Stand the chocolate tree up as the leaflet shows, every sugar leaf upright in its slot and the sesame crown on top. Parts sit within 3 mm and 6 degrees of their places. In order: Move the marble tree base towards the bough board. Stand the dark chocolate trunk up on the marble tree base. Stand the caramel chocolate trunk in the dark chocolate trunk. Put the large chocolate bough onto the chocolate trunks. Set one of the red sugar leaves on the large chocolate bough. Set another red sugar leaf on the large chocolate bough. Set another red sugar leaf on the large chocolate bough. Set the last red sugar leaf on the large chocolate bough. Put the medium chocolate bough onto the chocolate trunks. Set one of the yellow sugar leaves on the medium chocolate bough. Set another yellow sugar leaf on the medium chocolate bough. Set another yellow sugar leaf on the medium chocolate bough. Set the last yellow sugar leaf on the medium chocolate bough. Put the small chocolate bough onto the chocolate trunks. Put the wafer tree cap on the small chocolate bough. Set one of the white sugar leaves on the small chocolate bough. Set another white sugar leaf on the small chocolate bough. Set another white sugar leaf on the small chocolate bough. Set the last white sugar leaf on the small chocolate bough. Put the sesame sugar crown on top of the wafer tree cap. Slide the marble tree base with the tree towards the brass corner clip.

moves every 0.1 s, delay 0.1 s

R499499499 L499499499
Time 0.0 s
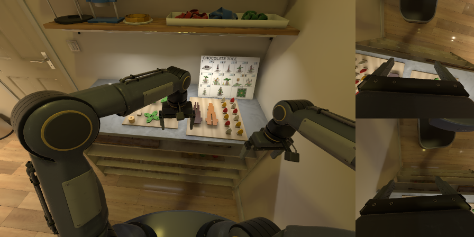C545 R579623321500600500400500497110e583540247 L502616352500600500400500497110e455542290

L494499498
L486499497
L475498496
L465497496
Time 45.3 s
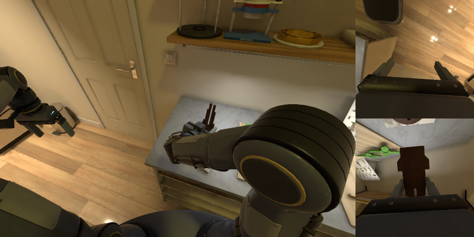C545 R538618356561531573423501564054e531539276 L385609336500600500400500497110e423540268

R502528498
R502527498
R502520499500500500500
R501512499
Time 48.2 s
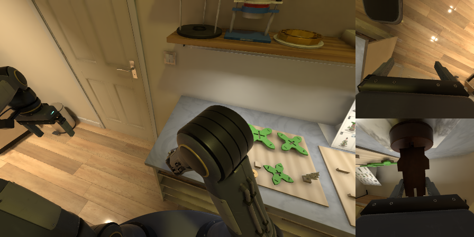C545 R538637356561531573423502564054e516547285 L385609336500600500400500497110e423540268

R501502499
R501503499
R501503499
R501502499
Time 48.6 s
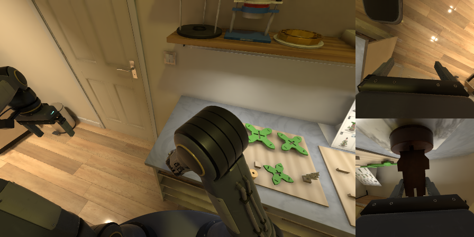C545 R538639356561531573423502564054e515548286 L385609336500600500400500497110e423540268

R501503499
R501503499
R501503499
R501502499
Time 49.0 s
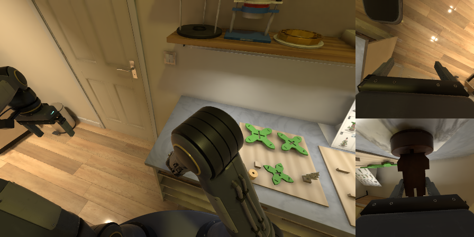C545 R538640356561531573423502564054e514549287 L385609336500600500400500497110e423540268

R501502499
R500503499
R501503499
R501499499
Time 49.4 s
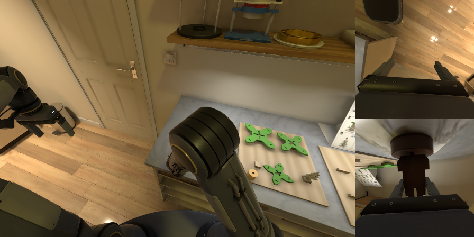C545 R538641356561530573423501564054e513550288 L385609336500600500400500497110e423540268

hold
hold
hold
hold
hold
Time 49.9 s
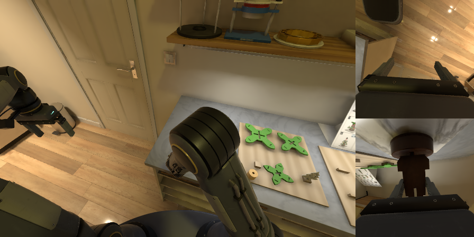C545 R538641356561531573423502564054e514550287 L385609336500600500400500497110e423540268

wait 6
R501500499500500500524
hold
hold
hold
hold
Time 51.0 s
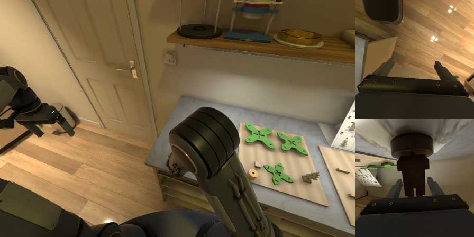C545 R538641356561531573423502564078e514550287 L385609336500600500400500497110e423540268

hold
hold
hold
R496497494
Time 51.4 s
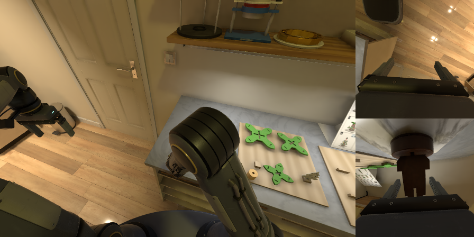C545 R538641356561531573423502564078e514550287 L385609336500600500400500497110e423540268

R490494487
R484490479
R482489473
R491490474497499503500
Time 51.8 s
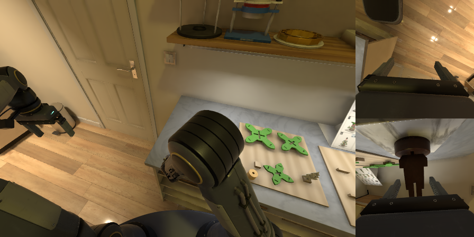C545 R532638348561531573423502564078e514547281 L385609336500600500400500497110e423540268

R502493479493498505500
R513495483490498507500
R520496484488497508500
R523496484488497509500
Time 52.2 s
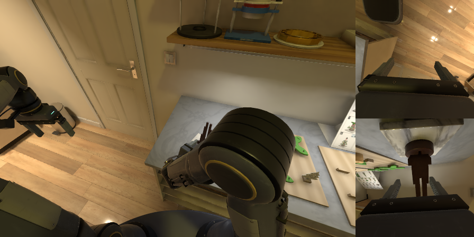C545 R536635340555546570420503560078e531539276 L385609336500600500400500497110e423540268

R522496485488497509500
R521496485488497509500
R522497484488497509500
R522497483488497509500
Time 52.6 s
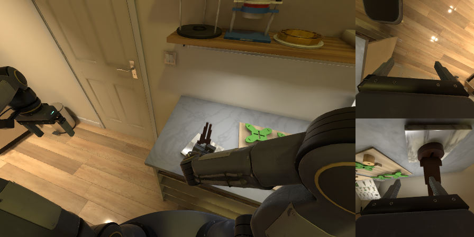C545 R544634334544564563417502556078e557534268 L385609336500600500400500497110e422540268

R522496483487497509500
R522496484487497509500
R522495484488497509500
R521495484488497508500
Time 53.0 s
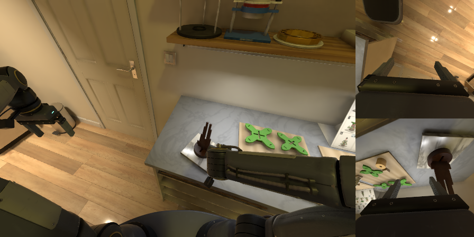C545 R553632327532580551414501551078e583539257 L385609336500600500400500497110e422540269

R521496487488497508500
R522499498487496508500
R523501510486497507500
R523503517486497506500
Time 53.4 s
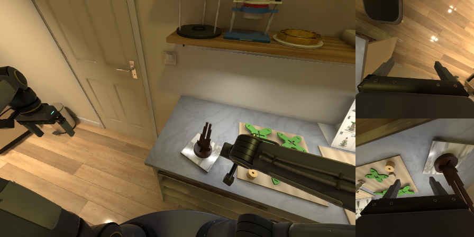C545 R561632326520590538412500547078e594544249 L385609336500600500400500497110e422540269

R522503518486497506500
R523502518486497506500
R523501517486497506500
R523501517487497506500
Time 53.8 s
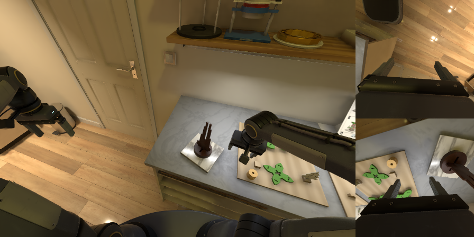C545 R572633334509598516410502544078e582539257 L385609336500600500400500497110e422540268

R522501517487497506500
R522502518487496506500
R522502517487496506500
R522502516487497506500
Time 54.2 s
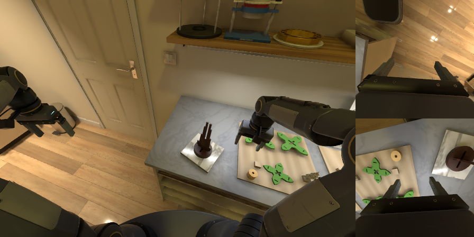C545 R582634342500600497408502539078e568537277 L385609336500600500400500497110e422540268

R523501516486497507500
R524501516486497507500
R522501516487497506500
R516500512491498504500
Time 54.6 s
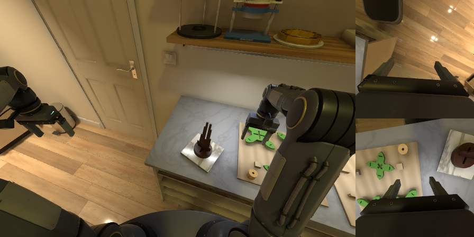C545 R590634349492597478406500535078e565543293 L385609336500600500400500497110e422540268

R511500507494499503500
R505500503
hold
R500499499
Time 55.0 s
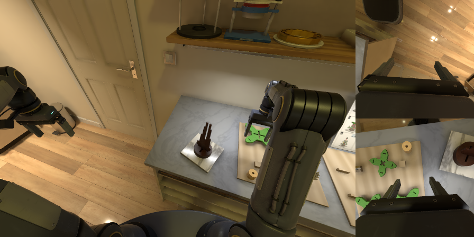C545 R594635352489595471406499534078e567550304 L385609336500600500400500497110e422540268

hold
hold
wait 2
R499500499
hold
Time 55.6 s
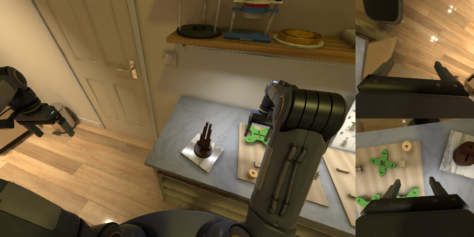C545 R594634352489595471406500534078e567550304 L385609336500600500400500497110e422540268

hold
hold
B499498500
B498493500
B495486500
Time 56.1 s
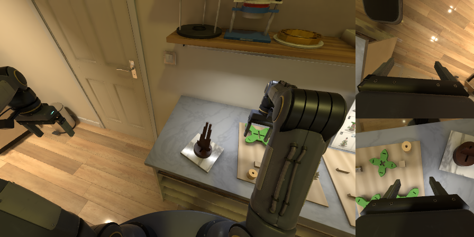C545 R594634352489595471406500534078e567550304 L385609336500600500400500497110e423540268

B493478500
B490469500
B488462500
B485456500
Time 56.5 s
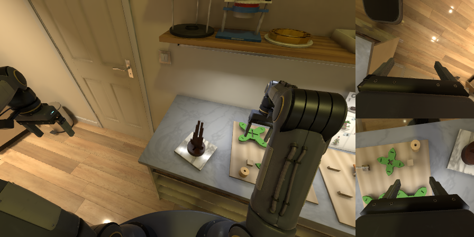C545 R594634352489595471406500534078e567550304 L385609336500600500400500497110e423540268

B484452500
B482445500
B481441500
B479437500
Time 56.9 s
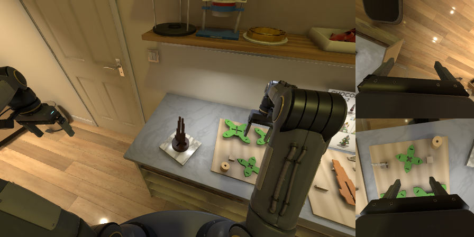C545 R594634352489595471406500534078e564550305 L385609336500600500400500497110e419540269

B478433500
B477431500
B477430501
B477430501
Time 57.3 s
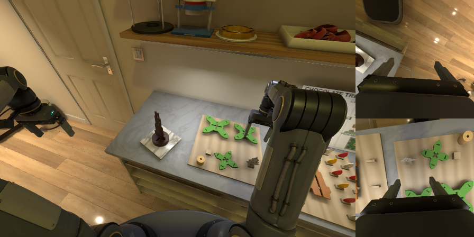C545 R594635352489595471406500534078e567550304 L385609336500600500400500497110e422540268

B477432500
B477433500
B479436500
R499499499 B480439500
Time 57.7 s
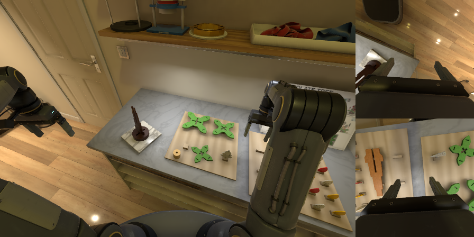C545 R594634352489595471406500534078e567550304 L385609336500600500400500497110e422540268

B482444500
B484449500
B485454500
B487461500
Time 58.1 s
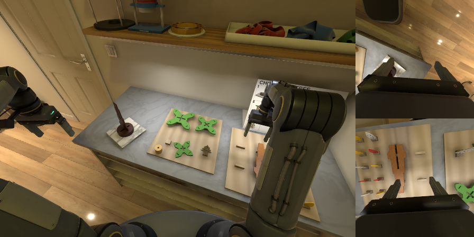C545 R594635352489595471406499534078e564550305 L385609336500600500400500497110e419540269

B489468500
B492475500
B494483500
B497491500
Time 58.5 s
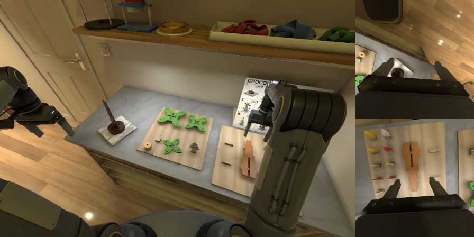C545 R593635352489595471406499534078e565550305 L385609336499600500400499497110e421540269

hold
hold
hold
hold
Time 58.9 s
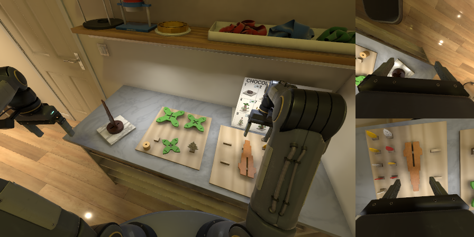C545 R594635352489595471406500534078e567550304 L385609336500600500400500497110e422540268

hold
R499506497
R498513494
R498523491
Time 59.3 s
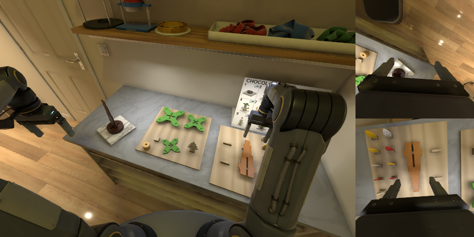C545 R593637351489595471406500534078e567550304 L385609336500600500400500497110e422540268

R497530488
R497533487
R497532488
R498525491
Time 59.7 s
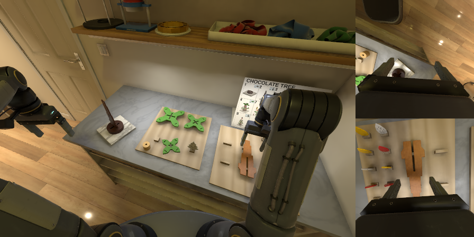C545 R592649347489595471406500534078e567551305 L385609336500600500400500497110e422540268

R498516494
R499507497
hold
hold
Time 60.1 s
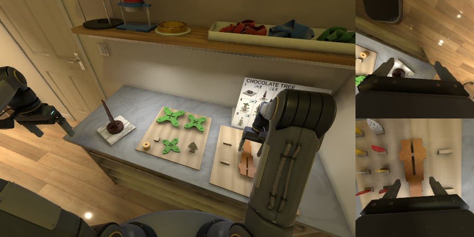C545 R591655345489595471406500534078e567552307 L385609336500600500400500497110e422540268

hold
R500500498
R500502497
R500504497
R500505497
R499506497
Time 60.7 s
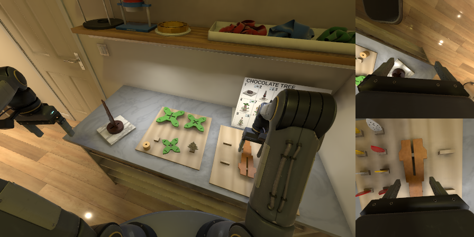C545 R591656344489595471406500534078e567552307 L385609336500600500400500497110e422540268

R499506497
R500505497
R500504497500500499500
R500504497
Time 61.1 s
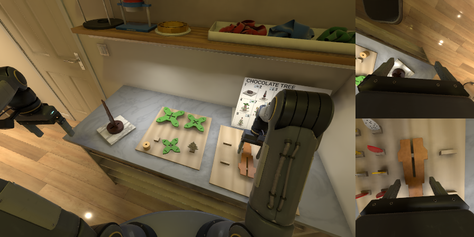C545 R591659343489595471406500534078e567553308 L385609336500600500400500497110e422540268

R499505498
R500506498
R500505497
R499505497
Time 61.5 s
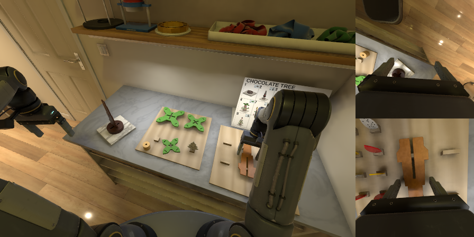C545 R591662343490595471406500534078e567554309 L385609336500600500400500497110e422540268

R499505497
R500504498
R500502498
hold
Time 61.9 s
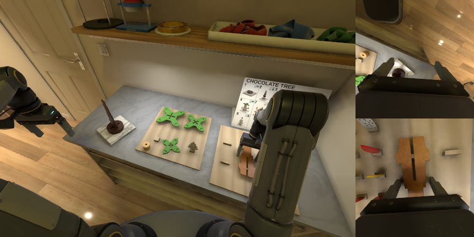C545 R591664342490595471406500534078e567554310 L385609336500600500400500497110e422540268

hold
hold
R500499499500500500495
hold
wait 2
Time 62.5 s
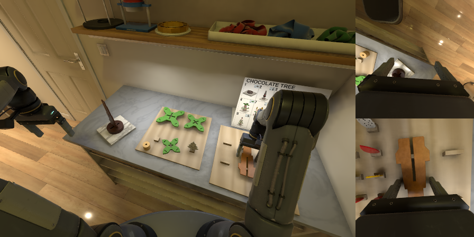C545 R590664342490595471406501534077e567554310 L385609336500600500400500497110e422540268

R500500500500500500495
hold
R500500499500500500495
hold
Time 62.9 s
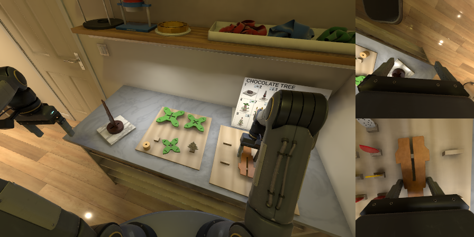C545 R590664342490595470406501534063e567554310 L385609336500600500400500497110e422540268

R501499499500500500495
hold
R500499499500500500495
hold
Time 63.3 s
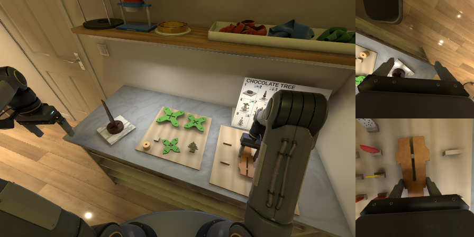C545 R591664342490595470406501534058e567554310 L385609336500600500400500497110e422540268

R500499499500500500495
hold
R500500499500500500495
R500500499500500500504
hold
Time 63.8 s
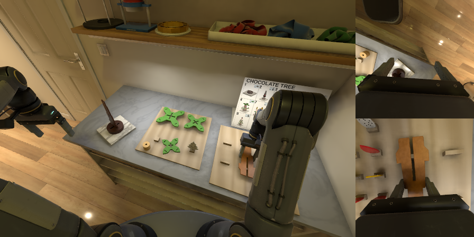C545 R590664342490595470406501534052e567554310 L385609336500600500400500497110e422540268

hold
R500497499 L500497499
R500491499e498493502 L500491499e500492501
R501483499e498484503 L500483499e500483501
R501476499e499478501 L500476499e500477501
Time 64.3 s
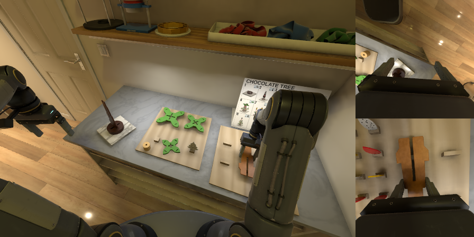C545 R590663342490595470406501534052e566554310 L385609336500600500400500497110e422540268

R501472499e500476498 L501473499e500478501
R500475499e500478499 L501475499e500479501
R500478500e500480501 L500477499e500479501
R500478500e500480501 L500478499e500479501
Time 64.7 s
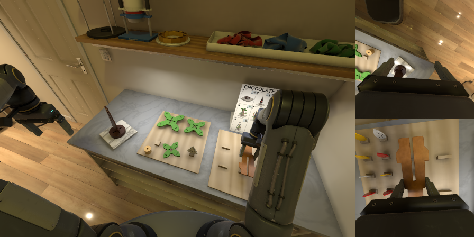C545 R590662342490595470406501534052e566554309 L385607336500600500400500497110e422540268

R500481499e500481502 L500481499e500480501
R500487499e500484504 L500487499e500481502
R500494499 L500494499
hold
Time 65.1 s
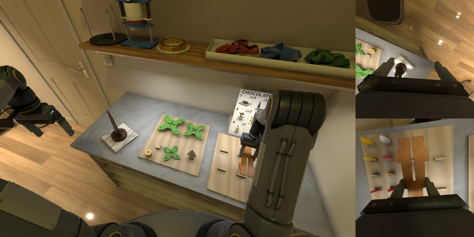C545 R590664342490595470406501534052e567554310 L385609336500600500400500497110e422540268

hold
hold
hold
R498495500502499501500
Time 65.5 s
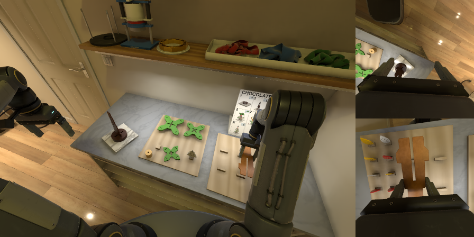C545 R590664342490595470406501534052e567554310 L385609336500600500400500497110e422540268

R494491501505497502500
R489485502508495502500
R486481503511494503500
R484478505512493503500
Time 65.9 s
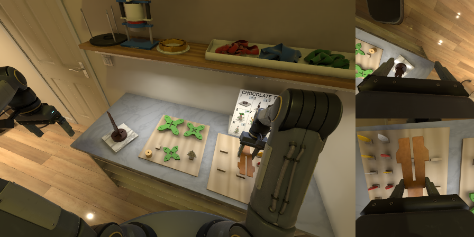C545 R586658343489597480404494528052e567548302 L385609336500600500400500497110e422540268

R485477506512493503500
R485477506512493503500
R484477504512493504500
R483477503512493504500
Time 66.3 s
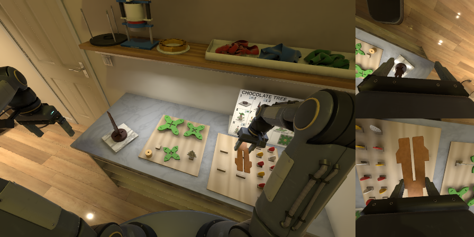C545 R580650346486599494402487517052e569543293 L385609336500600500400500497110e422540268

R484477504512493503500
R484477506511493503500
R484476506511493503500
R483476506512493504500
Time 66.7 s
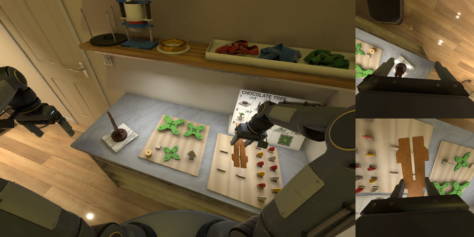C545 R573639348480597511402480502052e573539277 L385609336500600500400500497110e422540268

R481477505512493504500
R476481507512493503500
R471484509511493503500
R468486509511493503500
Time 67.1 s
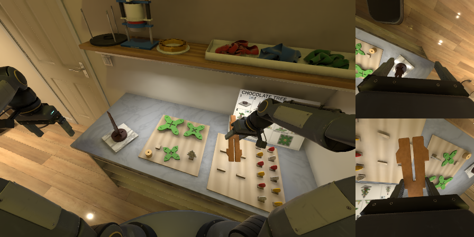C545 R564632351475594524403476490052e576538270 L385609336500600500400500497110e422540268

R469488508512493503500
R468487506512493503500
R468486505511494504500
R468486507511494504500
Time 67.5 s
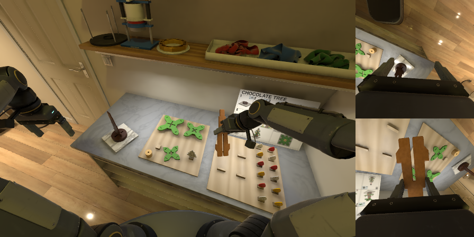C545 R549626355467586538407475475052e578538265 L385609336500600500400500497110e422540268

R467486508511493503500
R468485507512493503500
R468486505512493503500
R468486505511493504500
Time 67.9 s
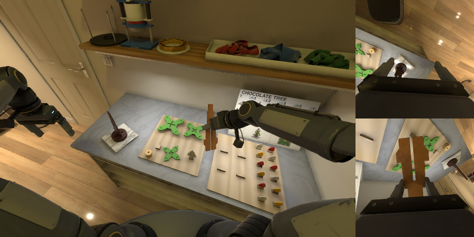C545 R535620359459577548411476461052e578538264 L385609336500600500400500497110e422540268

R468486506511494504500
R469486506511494503500
R469485506511493503500
R469485506512493503500
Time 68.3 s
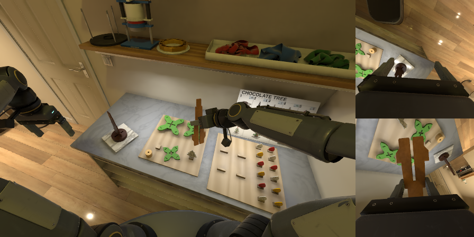C545 R520615362450567555416479449052e577537266 L385609336500600500400500497110e422540268

R470485506512494503500
R469485506511494503500
R467484506511493504500
R467485505512493504500
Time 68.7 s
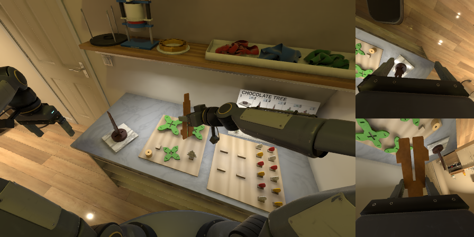C545 R507609365442555560423485439052e576538271 L385609336500600500400500497110e422540268

R468485505512493503500e504505519
R473487503510494502500
R478489502508495502500
R481490502507496503500
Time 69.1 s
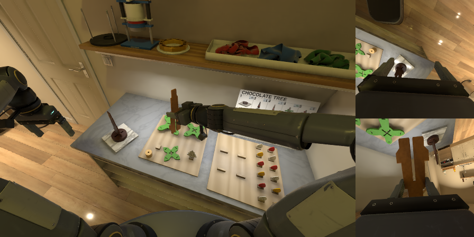C545 R495604367435544562429492430052e578540278 L385609336500600500400500497110e422540268

R477488503509495503500
R473485503511494503500
R476486503509495502500
R484491503506497501500
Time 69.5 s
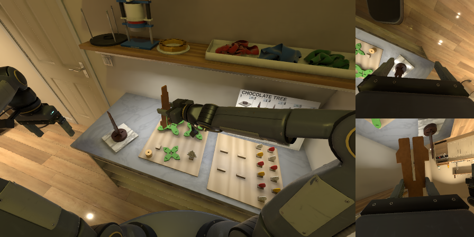C545 R484599368429534561434498425052e571539282 L385609336500600500400500497110e423540268

R492495501504498501500
hold
hold
hold
